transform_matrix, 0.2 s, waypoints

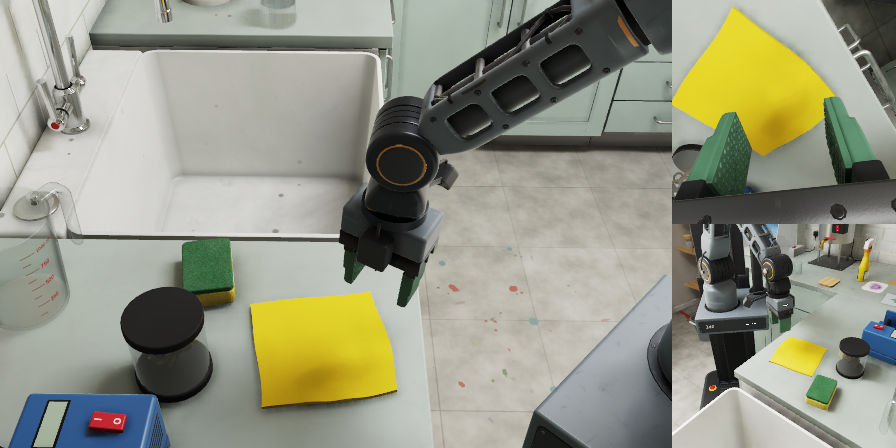R 381 223 111, 6 4 -100, -95 -29 -7, 56. Camera 6 667 709, 53 -52 -67, -70 -72 1
matrix: 0.296 -0.953 0.062 0.381 -0.955 -0.294 0.042 0.223 -0.022 -0.072 -0.997 0.111; gripper: 0.056

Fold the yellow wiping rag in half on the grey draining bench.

matrix: 0.564 -0.824 0.063 0.382 -0.826 -0.561 0.057 0.229 -0.012 -0.084 -0.996 0.078
